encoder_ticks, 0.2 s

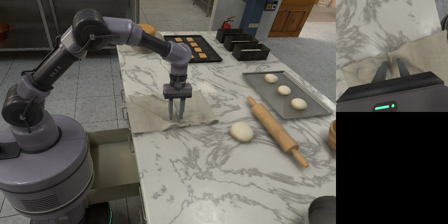R joints 85 39 78 -34 77 84, 27 -542 910, -19 0 -98, 9 100 -2, 34. Torso joints 28. Camera -628 -283 1533, 72 -24 -65, -25 -97 9
3015,2490,2931,1662,2919,3003,34,28

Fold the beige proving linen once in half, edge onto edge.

3015,2491,2933,1663,2915,3006,23,28
